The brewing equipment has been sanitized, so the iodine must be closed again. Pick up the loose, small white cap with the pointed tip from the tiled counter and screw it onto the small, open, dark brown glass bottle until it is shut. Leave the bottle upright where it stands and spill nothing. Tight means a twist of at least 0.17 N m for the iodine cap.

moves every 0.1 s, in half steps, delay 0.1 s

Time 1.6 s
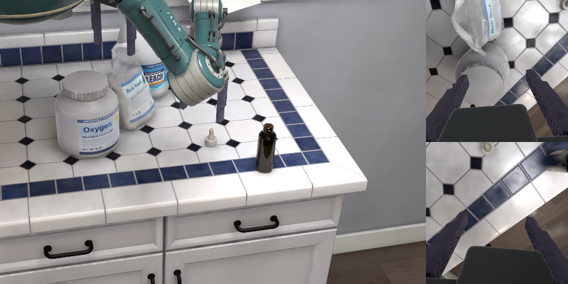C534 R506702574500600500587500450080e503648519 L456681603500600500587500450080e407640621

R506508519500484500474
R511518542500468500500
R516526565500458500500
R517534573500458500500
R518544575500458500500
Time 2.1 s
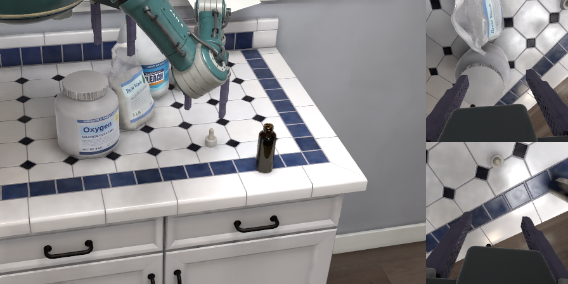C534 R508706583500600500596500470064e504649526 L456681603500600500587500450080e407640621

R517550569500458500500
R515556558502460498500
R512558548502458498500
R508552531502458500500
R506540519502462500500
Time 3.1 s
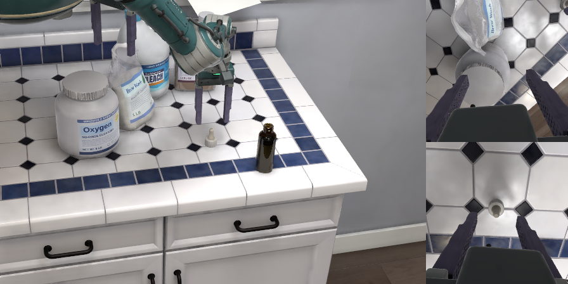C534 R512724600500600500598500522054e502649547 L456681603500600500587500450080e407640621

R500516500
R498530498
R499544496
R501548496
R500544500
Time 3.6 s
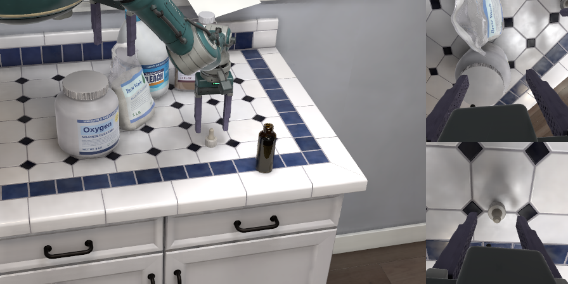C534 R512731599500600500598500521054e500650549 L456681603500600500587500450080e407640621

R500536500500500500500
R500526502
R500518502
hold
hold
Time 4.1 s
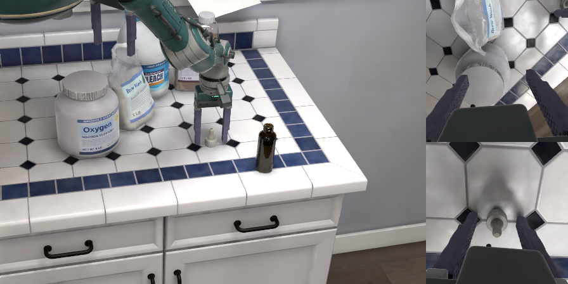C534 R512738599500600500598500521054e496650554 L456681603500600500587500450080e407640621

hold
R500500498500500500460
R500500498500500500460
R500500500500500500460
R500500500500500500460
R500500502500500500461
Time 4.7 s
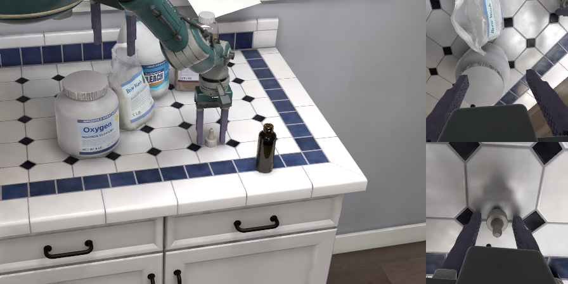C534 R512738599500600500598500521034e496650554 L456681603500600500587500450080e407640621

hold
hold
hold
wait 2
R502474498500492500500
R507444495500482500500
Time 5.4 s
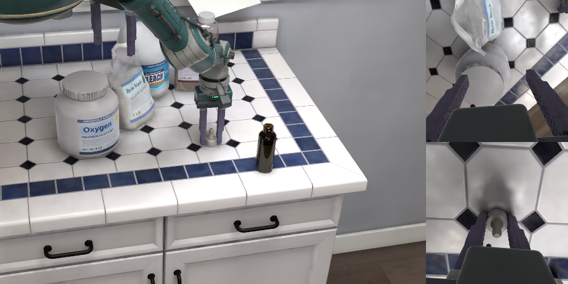C534 R512736599500600500597500523028e497650553 L456681603500600500587500450080e407640621

R518414488500470500500
R529400480500462502500
R543400467498460502500
R556408459498458502500
R569424450500458502500
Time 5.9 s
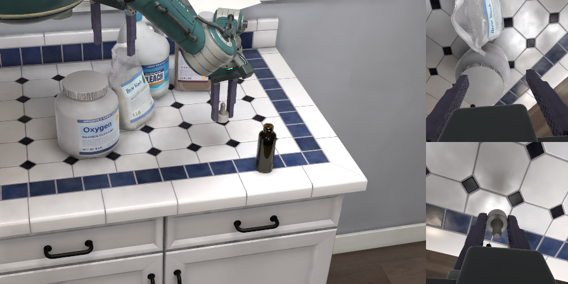C534 R521713593500600500586500552028e509644540 L456681603500600500587500450080e407640621

R580440446500458502500
R580462442498458500500
R575482447500458500500
R562498456500460500500
R549504468500462498500
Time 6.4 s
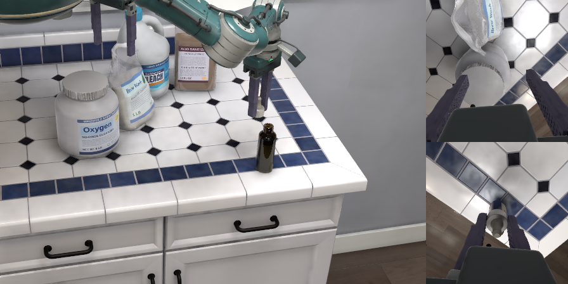C534 R539704581499600500563500577028e517635531 L456681603500600500587500450080e407640621

R526506483500476498500
hold
R500500500500498500500
hold
R500500500
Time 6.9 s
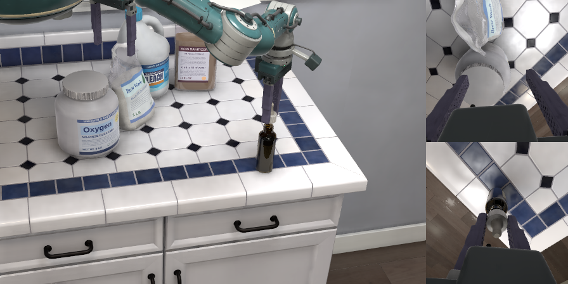C534 R543705578500600500551500586028e518633530 L456681603500600500587500450080e407640621

hold
R500504500
R498506500
R498510500
R498510500
R500512500
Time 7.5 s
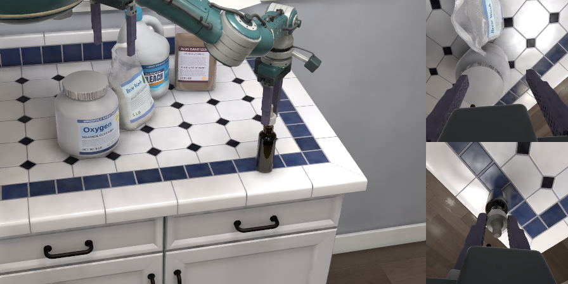C534 R543707578500600500551500586028e517634530 L456681603500600500587500450080e407640621

R500512500
R500512500
R500512500
R500512500
R500512500
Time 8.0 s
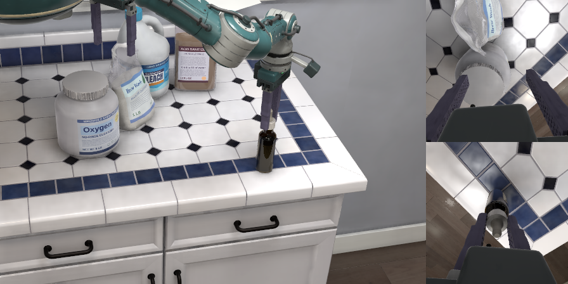C534 R543710578500600500552500586028e517635531 L456681603500600500587500450080e407640621

R500512500
R500510500
R500506500
R500500500
hold
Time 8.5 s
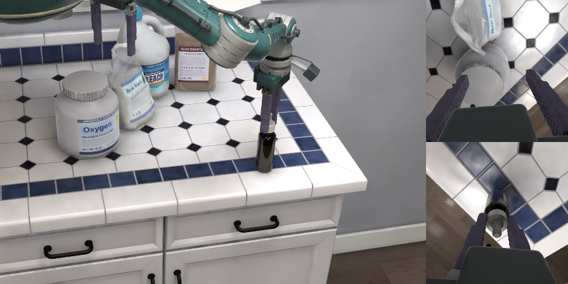C534 R543711578500600500551500586028e516636532 L456681603500600500587500450080e407640621

hold
hold
hold
hold
R500502500
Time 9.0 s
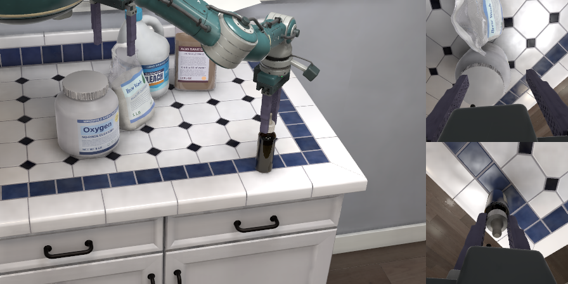C534 R543711578500600500551500586028e516636532 L456681603500600500587500450080e407640621

R498508500500506500500
R498514498500518500500
R496516498500542500500
R494516497500568500500
R494514497500590498500
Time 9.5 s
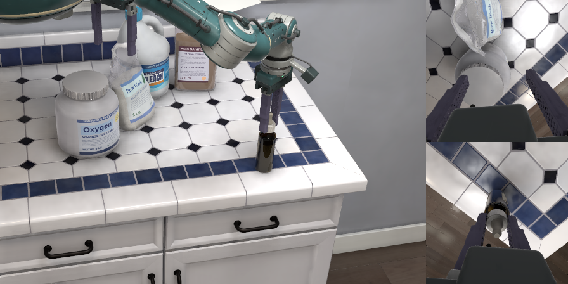C534 R543711578500600500573500569028e516637532 L456681603500600500587500450080e407640621

R494512497500602500500
R494512497500606500500
R494512497500610500500
R494512497500610500500
R496512498500610502500
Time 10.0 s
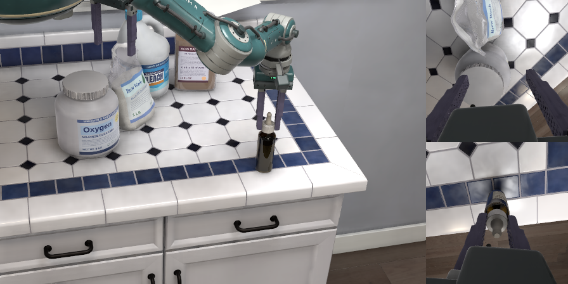C534 R543712578501600500600499494028e514639532 L456681603500600500587500450080e407640621

R496512498500610502500
R494512497500610500500
R494512497500608500500
R494512497500608500500
R494512497500610500500
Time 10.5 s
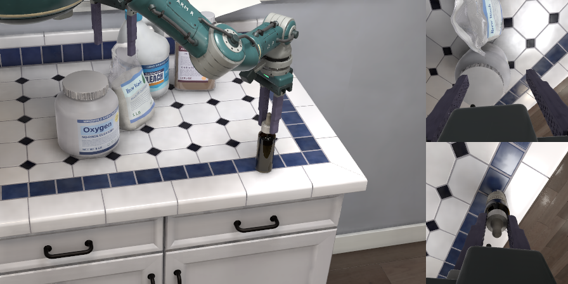C534 R543712578500600500545500411028e511643533 L456681603500600500587500450080e407640621

R494512497500610500500
R494512499500610500500
R494512499500608500500
R496512499500608500500
R496512498500610500500
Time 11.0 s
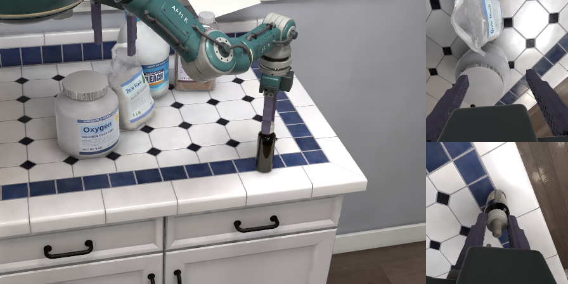C534 R543712578501600500462500408028e507646535 L456681603500600500587500450080e407640621

R494512499500608500500
R494512499500608500500
R494512499500608500500
R494512499500608500500
R494512499500610500500
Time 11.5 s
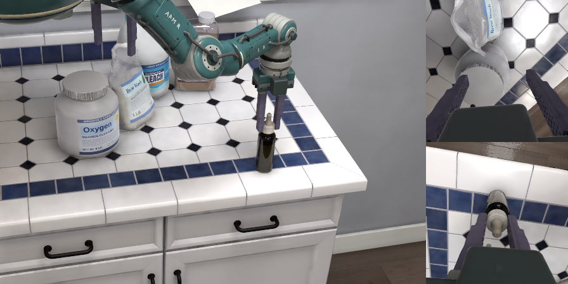C534 R543712578500600500401500487028e502651540 L456681603500600500587500450080e407640621

R494512499500598500515
R494512499500562500511
R494512499500524500500
hold
hold
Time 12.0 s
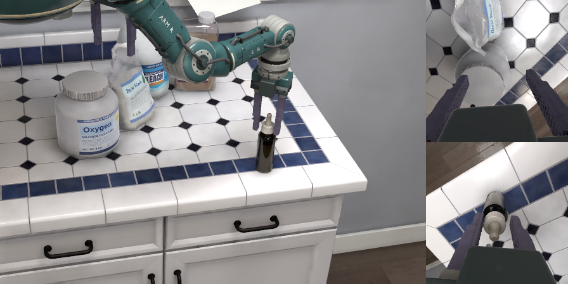C534 R542714578500600500406500533042e499652543 L456681603500600500587500450080e407641621

R502494500500500500500
R500492500
hold
R500498500
hold
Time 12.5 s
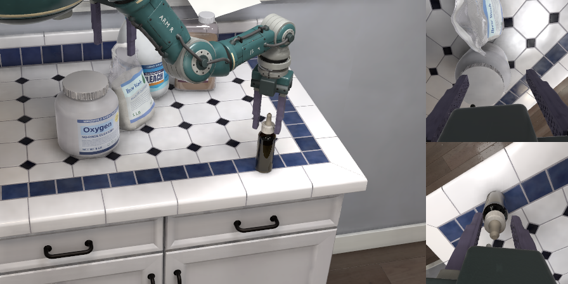C534 R542713578500600500406500533039e499652543 L456681603500600500587500450080e407640621

hold
R502498500500484500500
R506498501500466500500
R506498501500438500500
R502498500500414500500
R500500500500400500500
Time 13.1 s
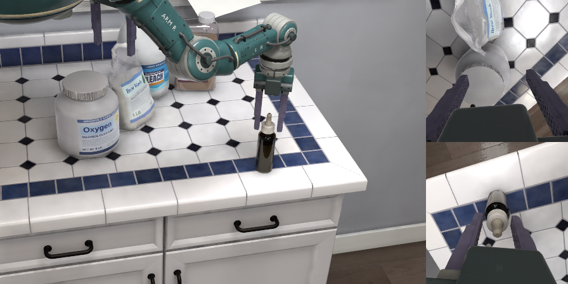C534 R543712578500600500400500502039e501651542 L456681603500600500587500450080e407640621

R500500500500398500500
R500500500500398502500
R500500500500400500500
R500500500500400500500
R500500500500400500500
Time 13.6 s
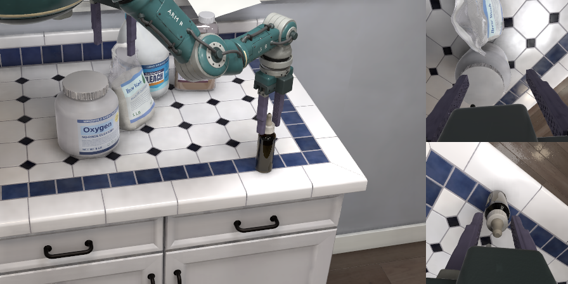C534 R543712578501600500436500423039e505649538 L456681603500600500587500450080e407640621

R500500500500398502500
R500500500500406502500
R500500500500440500500
R500500500500476500500
hold
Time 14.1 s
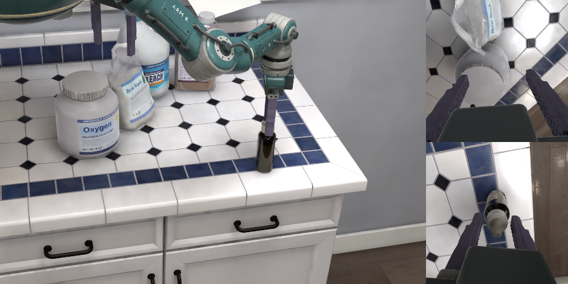C534 R543712578500600500502500400039e508646535 L456681603500600500587500450080e407640621

hold
R500500500500500500462
hold
hold
hold
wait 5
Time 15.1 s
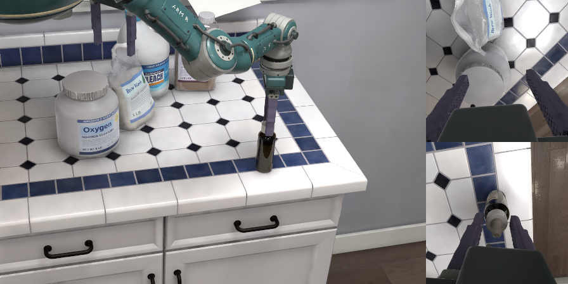C534 R543712578500600500503500400032e508646535 L456681603500600500587500450080e407640621

hold
R500502500
R500508500
R500514500
R500520500
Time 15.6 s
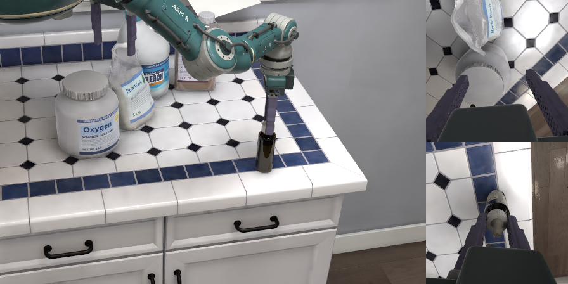C534 R543712578500600499503499400028e508646536 L456681603500600500587500450080e407640621

R498522500
R496524498
R494524497502502498500
R492524497502516498500
R492524497500534498500
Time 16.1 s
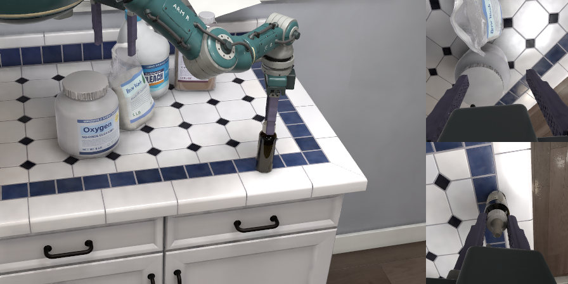C534 R544712578500600500502500400028e508645536 L456681603500600500587500450080e407640621

R490524497500556500500
R490524497500574500500
R490524497500582500500
R490524497502586500500
R491524495502586500500
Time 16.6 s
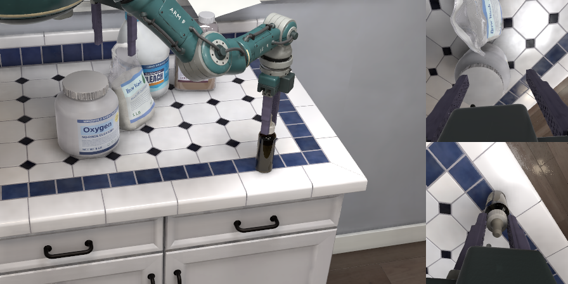C534 R543712578500600500441500419028e505648538 L456681603500600500587500450080e407640621

R491524495500582500500
R488524496500562500500
R489524494500540500500
R489524494502530500500
R491524495500532502500
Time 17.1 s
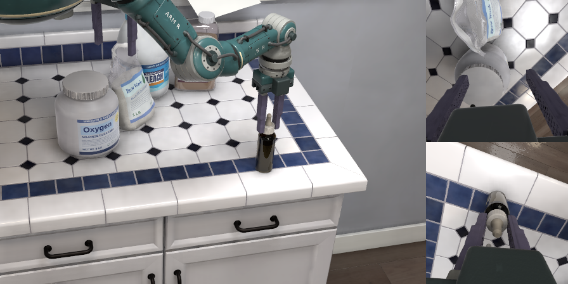C534 R543712578501600500411500454028e502650539 L456681603500600500587500450080e407640621

R490526497500536502500
R490526497500536500500
R489526494500536500500
R489526494500534500500
R491526495500532500500
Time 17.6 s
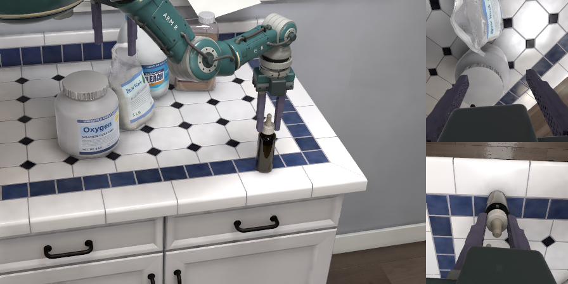C534 R543712578500600500402500483028e501651541 L456681603500600500587500450080e407640621

R491526495500530500500
R491526495500524502500
R491526495500516500500
R488526496500512500500
R489526494500512500500
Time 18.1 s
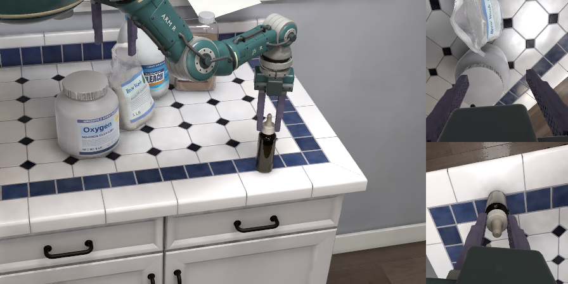C534 R543712578500600500400500502028e500652542 L456681603500600500587500450080e407640621

R489526494500512502500
R496502499500498500500
hold
hold
hold
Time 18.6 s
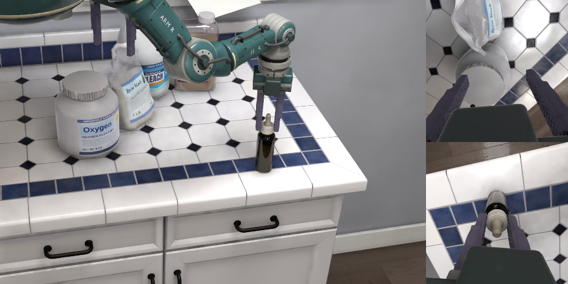C534 R543712578500600500400500504028e499652542 L456681603500600500587500450080e407641621

hold
R498504500500500500515
hold
hold
hold
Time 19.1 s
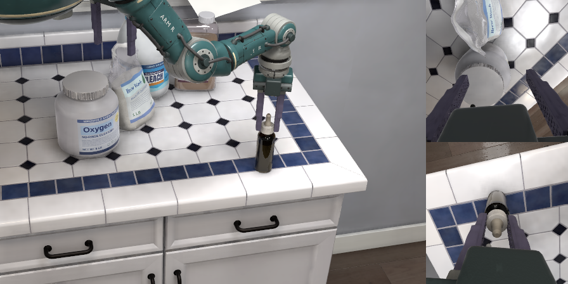C534 R543713578500600500400500504032e499652542 L456681603500600500587500450080e407640621

hold
hold
R500492500500500500538
R500474500
R502452500
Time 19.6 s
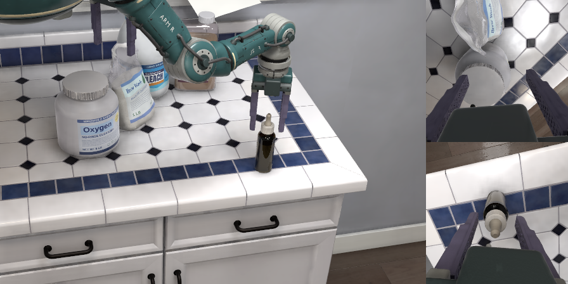C534 R542712578500600500400500504056e499652542 L456681603500600500587500450080e407640621

R502430500
R500416500
R500412500e524482501
R502416500e547466478
R502426500e560452459
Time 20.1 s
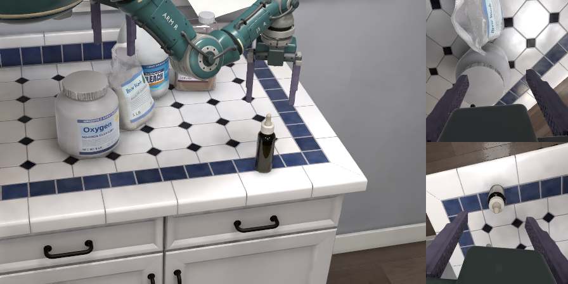C534 R543693578501600500400501504080e502650542 L456681603500600500587500450080e407640621

R499444496e554450459
R496472498e529470478
R498490500
hold
hold
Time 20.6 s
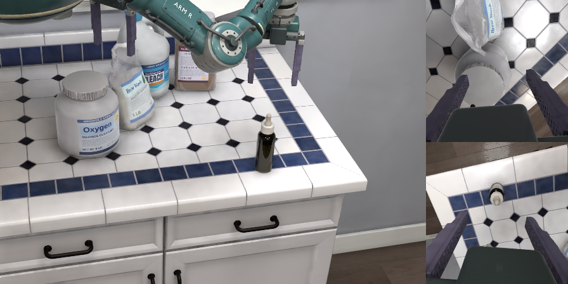C534 R542683578501600500400501504080e512642535 L456681603500600500587500450080e407640621

hold
hold
hold
hold
hold
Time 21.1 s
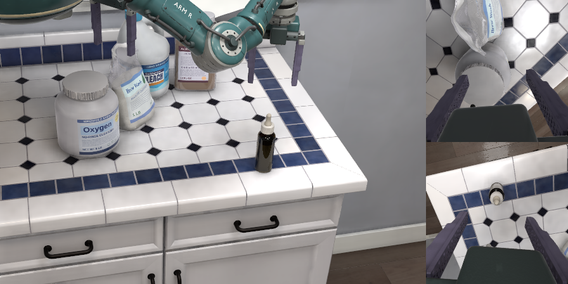C534 R542683578500600500400500504080e512642535 L456681603500600500587500450080e407640621

hold
hold
hold
hold
hold
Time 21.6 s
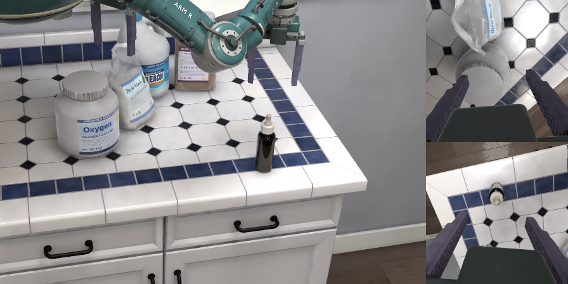C534 R542683578500600500400500504080e512642535 L456681603500600500587500450080e407640621

done
